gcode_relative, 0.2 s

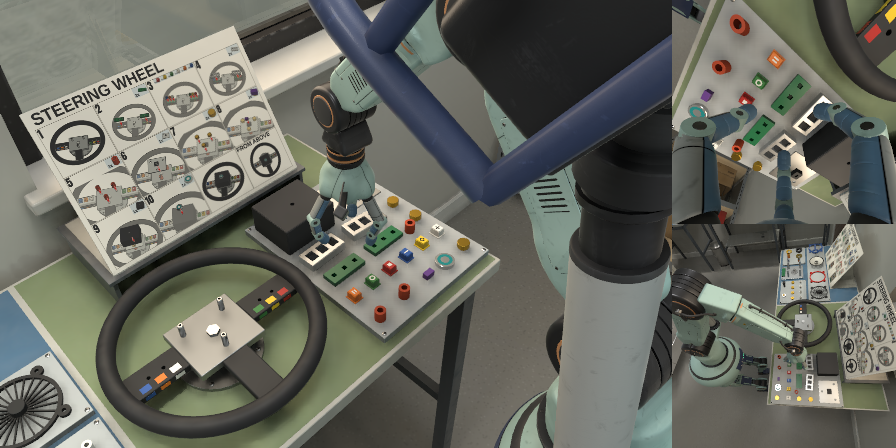R 435 -80 101, 0 0 -100, 100 9 0, 73, tips 0 -43 147, 39 23 147, -39 23 147. Base. Camera -85 494 823, 51 -53 -68, -75 -66 -5

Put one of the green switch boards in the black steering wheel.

G91 G1 X4.5 Y6.2 Z-11.2 A-0.1 B0.2 C-5.1 S64.5
M100 (thumb) 0.0 2.8 0.0
M100 (index) -2.3 -1.6 0.0
M100 (middle) 2.2 -1.0 0.0
